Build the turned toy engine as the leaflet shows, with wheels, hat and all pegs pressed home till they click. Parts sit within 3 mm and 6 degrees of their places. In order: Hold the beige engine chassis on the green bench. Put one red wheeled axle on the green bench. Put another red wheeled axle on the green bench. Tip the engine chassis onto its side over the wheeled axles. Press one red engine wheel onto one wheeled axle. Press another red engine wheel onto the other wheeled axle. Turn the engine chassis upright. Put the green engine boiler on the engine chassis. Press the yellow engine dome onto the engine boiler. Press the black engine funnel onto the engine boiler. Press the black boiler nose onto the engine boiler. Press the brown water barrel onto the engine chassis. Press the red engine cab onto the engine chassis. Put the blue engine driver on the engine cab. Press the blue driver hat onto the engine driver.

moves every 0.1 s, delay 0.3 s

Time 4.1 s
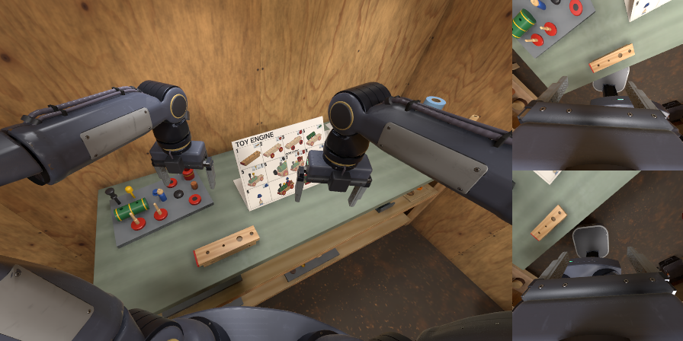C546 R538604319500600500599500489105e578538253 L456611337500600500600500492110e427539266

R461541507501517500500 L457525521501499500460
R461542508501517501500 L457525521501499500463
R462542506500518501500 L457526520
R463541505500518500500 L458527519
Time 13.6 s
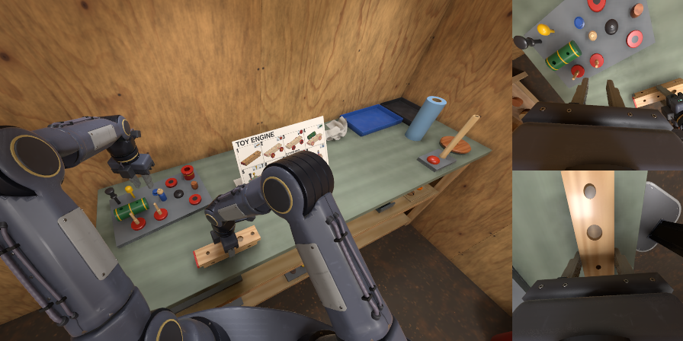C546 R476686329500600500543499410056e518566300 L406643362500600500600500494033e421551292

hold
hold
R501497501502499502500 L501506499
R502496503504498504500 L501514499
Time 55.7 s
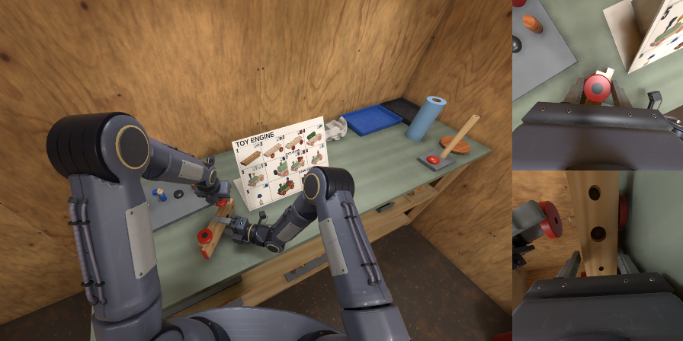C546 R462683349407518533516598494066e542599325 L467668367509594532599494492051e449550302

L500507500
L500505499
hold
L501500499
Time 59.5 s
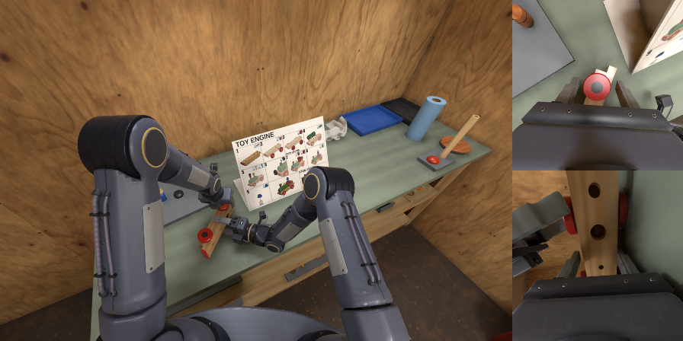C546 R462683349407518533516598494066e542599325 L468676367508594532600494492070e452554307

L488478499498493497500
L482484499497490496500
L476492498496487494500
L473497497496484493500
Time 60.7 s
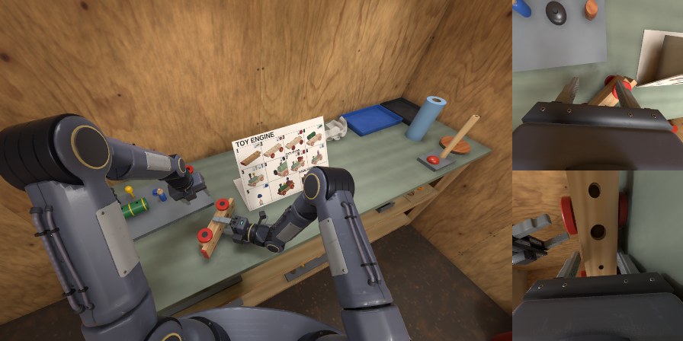C546 R463683349407518533516598494066e542599325 L445665366513596525590478538070e434550298

L473499497495483493500
L473500497495482493500
L473500497495483493500
R501498499500500500460 L473500497495483493500
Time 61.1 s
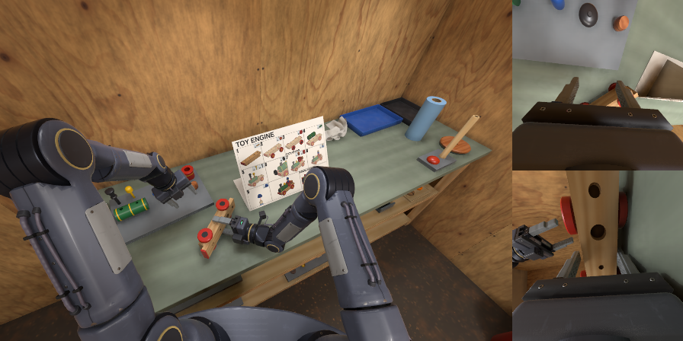C546 R463683349407518533517598494066e542599325 L434665365518596521575473560070e428552298

R501497499500500500460 L472500496494483493500
R500497499500500500460 L473499496495483493500
L473500497495483493500
R501498499500500500460 L473501497495483493500
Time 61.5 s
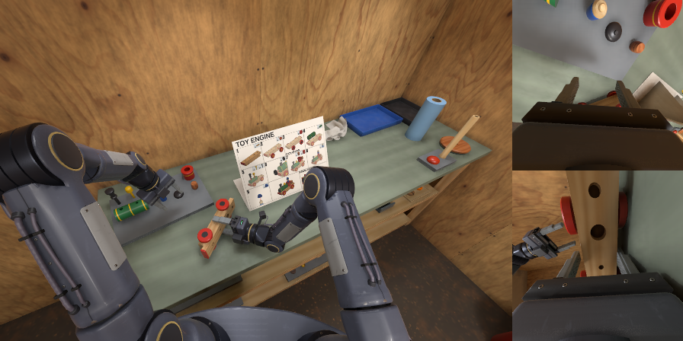C546 R463683349407518533517598494066e542599325 L422666364523595520554471579070e423554298

R501498499501500501490 L473501498495483492500
R501498499501500501490 L471501498495482492500
R501498499500500500490 L471500499495483493500
R501498499 L471500499495483493500
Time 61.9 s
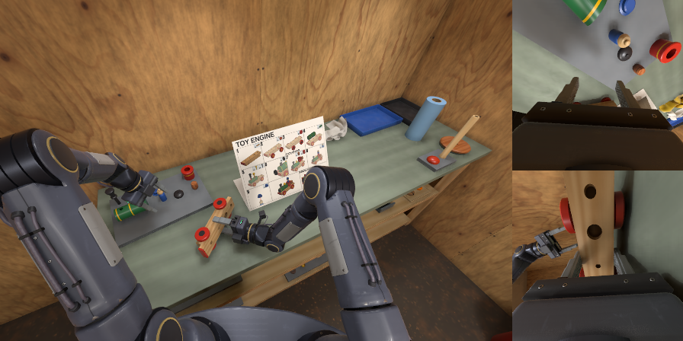C546 R463683349407518533517598494056e542598325 L410666363528594518530473591070e418558299

L473499500495483493500
L472500499495482493500
L473499499495483493500
L472499498495483493500
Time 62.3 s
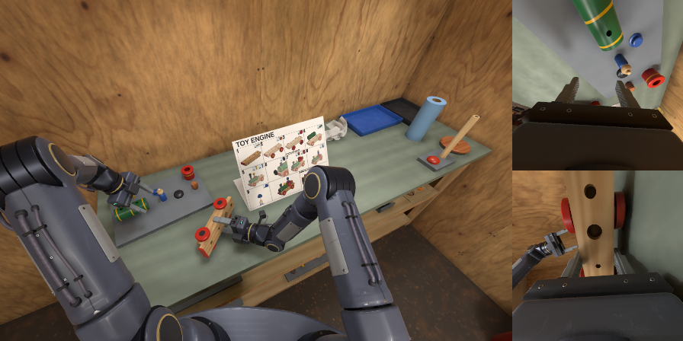C546 R463683349407518533517598494056e542598325 L398667363534592519504478598070e413563301

L471498499495483493500
L472499499496483493500
R501495499 L474501498496484493500
R501490499 L476504497496485494500
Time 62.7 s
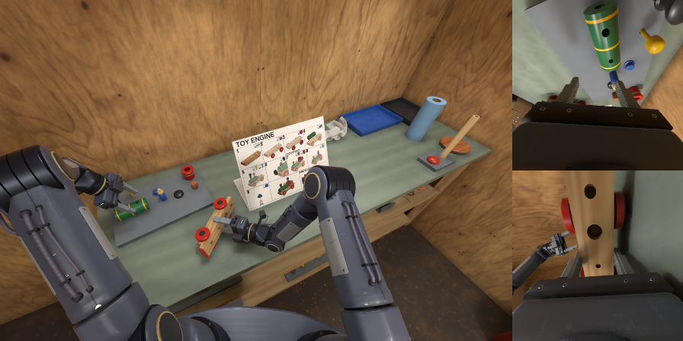C546 R463683349407518533517598494056e542598325 L386667363539590521477487596070e408569303

R501482499 L483508498497488496500
R501478499 L488511499498492497500
R501480499 L494512499499496498500
R500485499 L498510499
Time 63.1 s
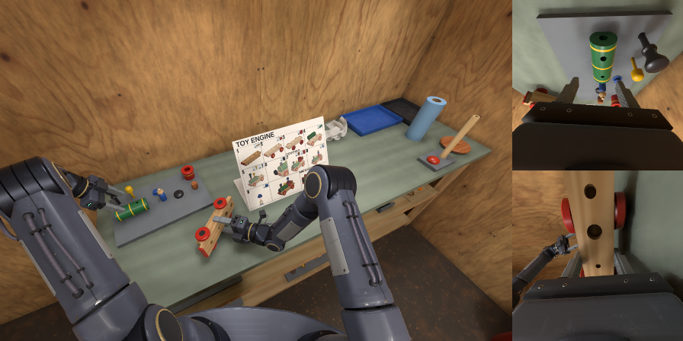C546 R463681349407518533517598494056e543597325 L375668362542587525455497589070e402576304

L500505499
R501496499
hold
L501499499
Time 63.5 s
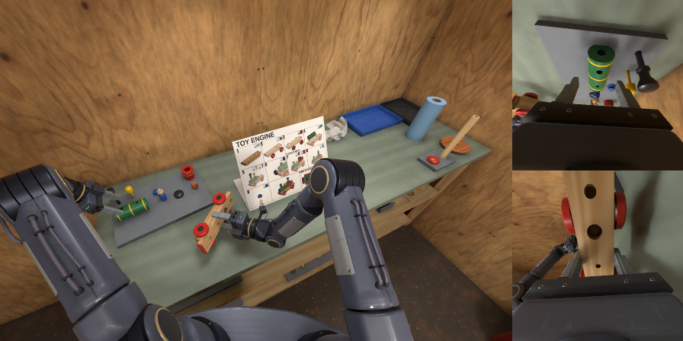C546 R463674349407518533517598494056e545590323 L371673362543586526448500585070e399581305

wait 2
R500494499e497496498
R500489499
R499486499498502498500
R497486499495504496500
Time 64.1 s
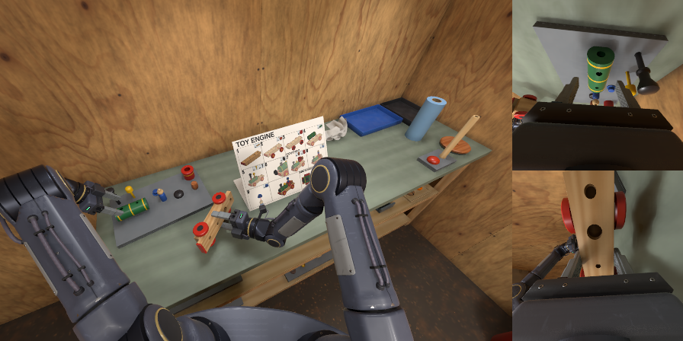C546 R463673349407518533517598494056e544589322 L371673362543586526448500585070e399582305

R495491498493505492500
R495497498491506489500
R495501497489508488500
R494502497488508488500
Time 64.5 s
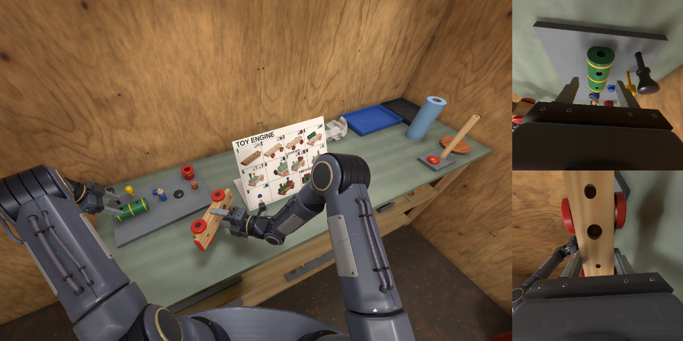C546 R462669349409522535520597490056e544583320 L371673362543586526448500585070e399581305

R494503496488508488500
R494502497488509487500
R495502497488509487500
R495502497488508487500
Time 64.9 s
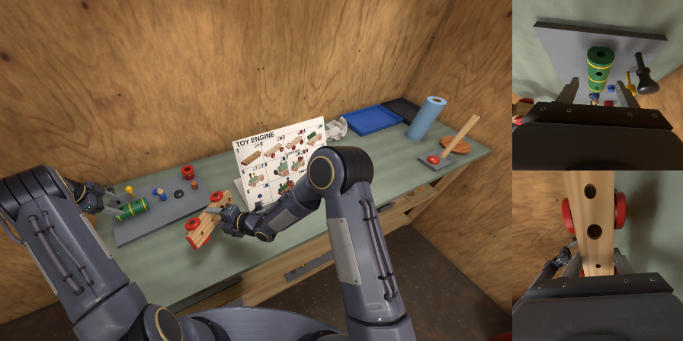C546 R459670348418543539534590472056e539573314 L371673362543586526448500585070e399581305

R496502498489508487500
R496502497489508487500
R495501495488509487500
R496501495488509487500
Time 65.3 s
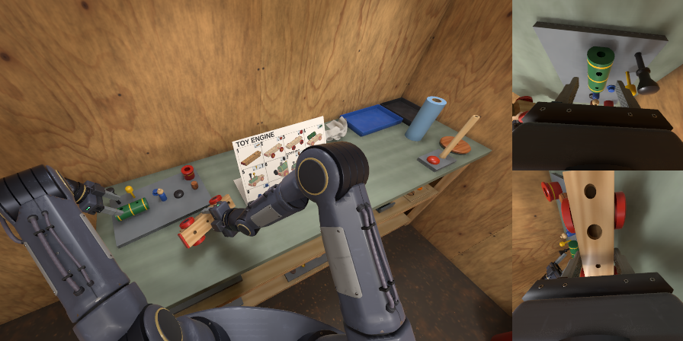C546 R456672348436567538547573450056e529565305 L371673362543586526448500585070e399581305

R495501495489508487500
R495502495489508487500
R495501495488508487500e481509497
R496501495488509487500e482513501
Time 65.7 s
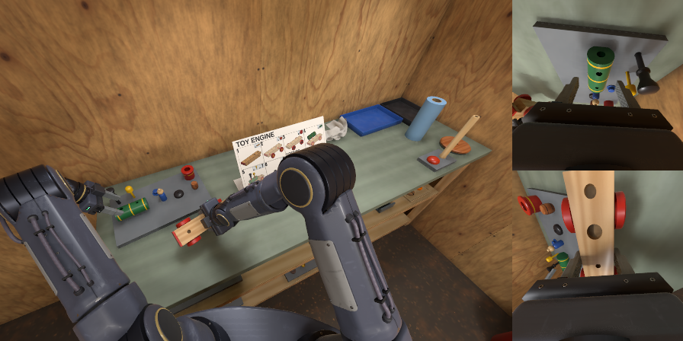C546 R455673347453582533551556435056e522563300 L371673362543586526448500585070e399581305

R495500495488509487500
R496501494488508487500
R495501495489508487500
R497503495490507488500
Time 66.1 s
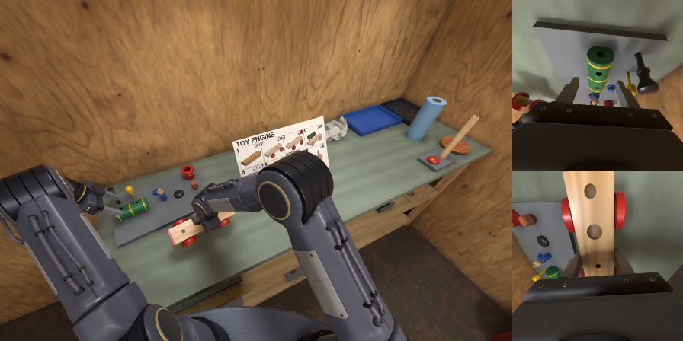C546 R452675345476595520551530419056e512567297 L371673362543586526448500585070e399581305

R498507495491506491500
R500512496494504494500
R500516498497503496500
R500517499
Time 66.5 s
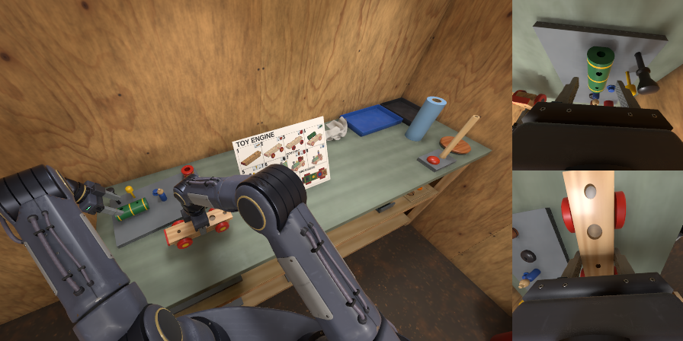C546 R450676343494599508545510411056e506574298 L371673362543586526448500585070e399581305

R500514498
R500510498
R500506499
R500505499500500500520
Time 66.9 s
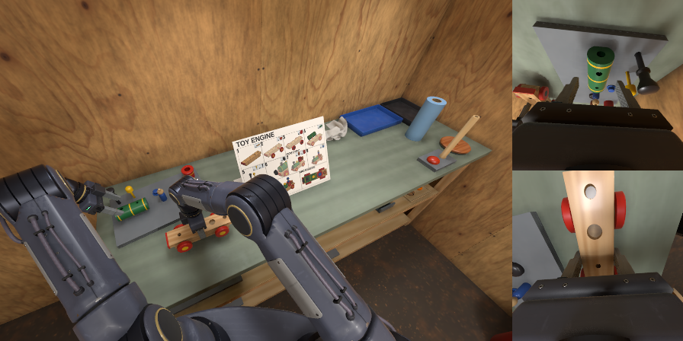C546 R450682343500600502542502409056e502582300 L371673362543586526448500585070e399581305

hold
hold
hold
hold
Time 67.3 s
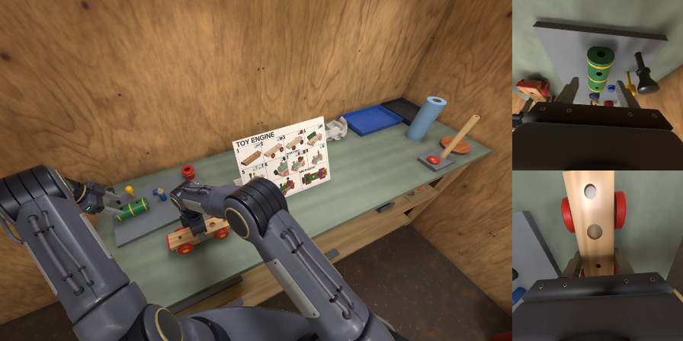C546 R449686342500600502542502409056e501584300 L371673362543586526448500585070e399581305

hold
hold
hold
L500503499
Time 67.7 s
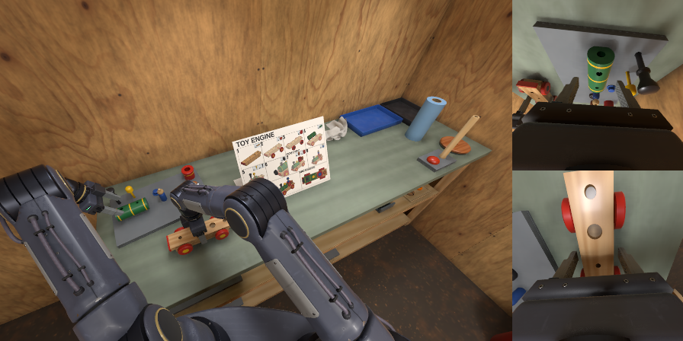C546 R449686342500600502542502409076e501584300 L371673362543586526448500585070e399581305

L498508499
L498515499
L500519499
L502523499
L501522500
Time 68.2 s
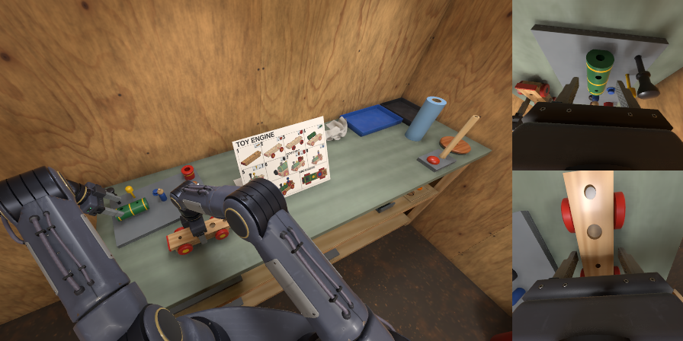C546 R449686342500600502542502409076e501584300 L370677363543586526448500585070e398584306

L501516499
L501508498
L501503498
hold
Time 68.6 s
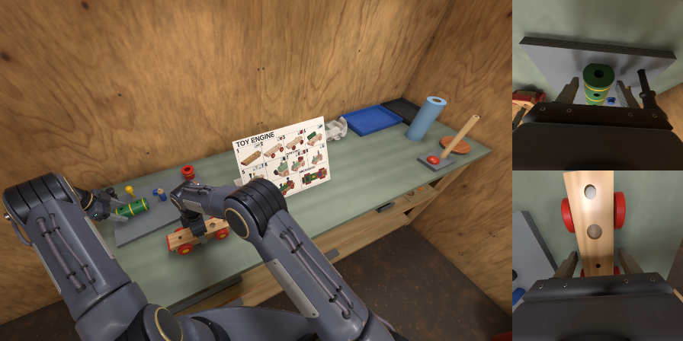C546 R449686342500600502542502409076e501584300 L370685363543586526448500585070e397589307

L501499499
L501498499500500501460
L501498499500500501460
L501498499500500500460
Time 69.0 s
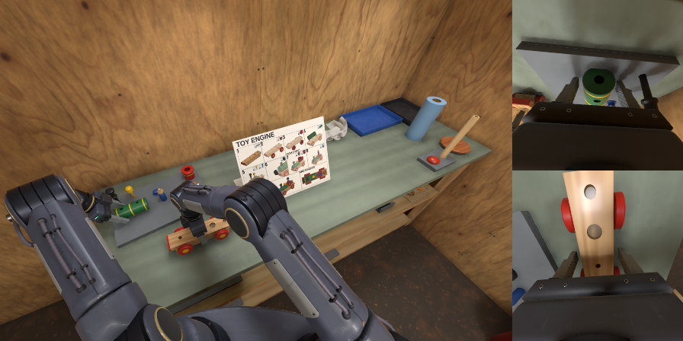C546 R449686342500600502542502409076e501584300 L370687362543586526448500585070e396590308

hold
L501499499500500500460
L501499499500500500490
L501497499500500500490
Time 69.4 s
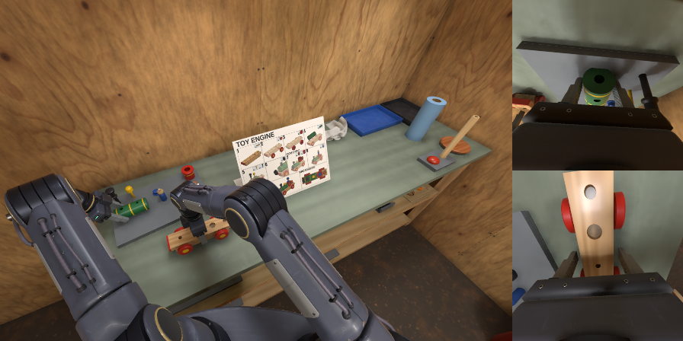C546 R449686342500600502542502409076e501584300 L370687362543587526448500585052e396590308

L502490499500500500490
L502482499
L501478499
L501479498
L501486499
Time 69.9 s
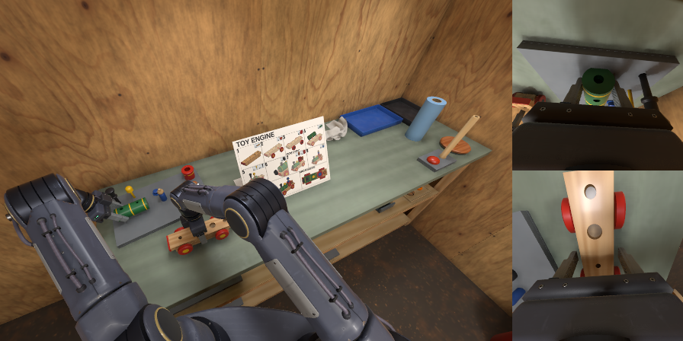C546 R449687342500600502542501409076e501584300 L371686362543587526448500585051e397589307

L501494499
hold
hold
hold
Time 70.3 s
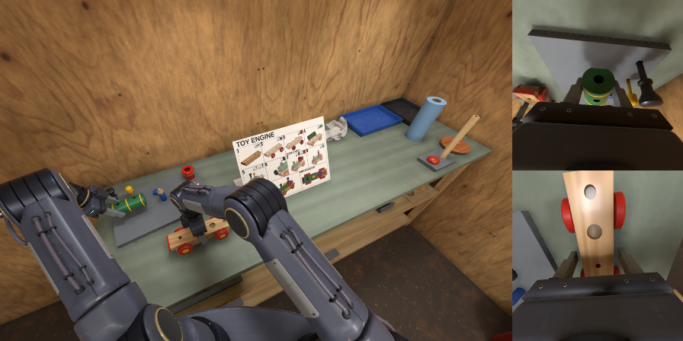C546 R449686342500600502542502409076e501584300 L370679362543587526448500585051e398585306

hold
R501494499 L507497496
R501489499 L514495493
R502480499 L527492488501502500500
R504473499 L538491484
R511470498499500501500 L546490480500503500500
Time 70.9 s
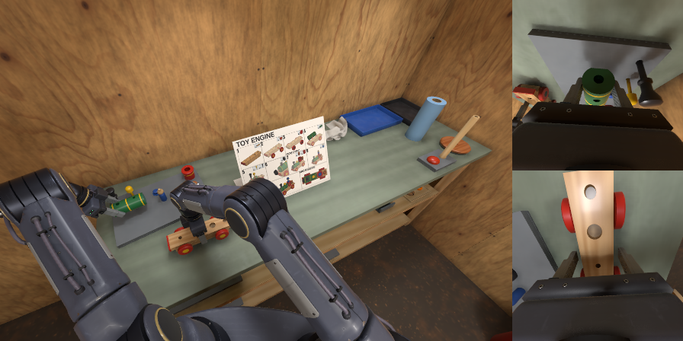C546 R449686342501600502542501409076e501584300 L371678362543587526448500585051e398584306

R521472498499500502500 L548491478499503500500
R533477497498500503500 L552490477499503500500
R541482495498500503500 L554489477500503499500
R548487494498500503500 L552488478500503499500
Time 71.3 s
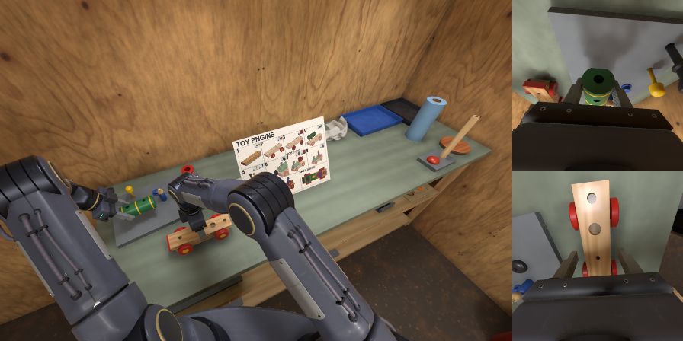C546 R451676342500600501542501409076e504577299 L385676356543587526450499586051e404572303

R550489493498499504500 L550488477500503500500
R553490492497499504500 L550489476500503500500
R552489492497500504500e547480501 L549490476
R552488493498500504500 L545495480500502499500
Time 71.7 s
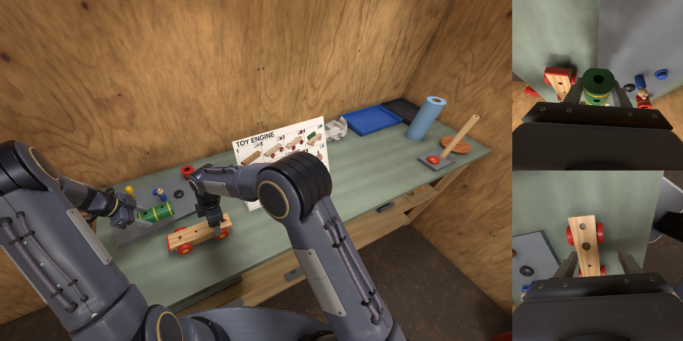C546 R466669341496600499542501409076e517565299 L406672348544587523453500588051e411559296

R553487493498500504500 L539501484500502499500
R550489493498500503500 L526508489500502500500
R545490495498500503500 L515513492
R533493496498500502500 L506513495
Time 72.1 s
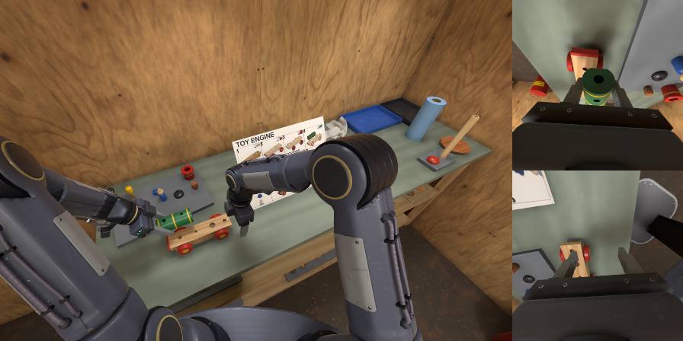C546 R490664338488599496543501410076e541554297 L428669338545587522457500590051e417550288

R520496497 L502510498
R509498498499500500500 L500505499
L500501499
R501499499
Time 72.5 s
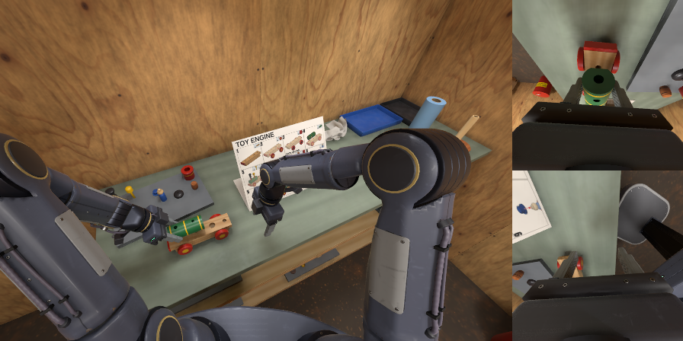C546 R506661337484599493543500410076e552551295 L433674335545587521458500591051e416553291

hold
hold
hold
hold
L500501499
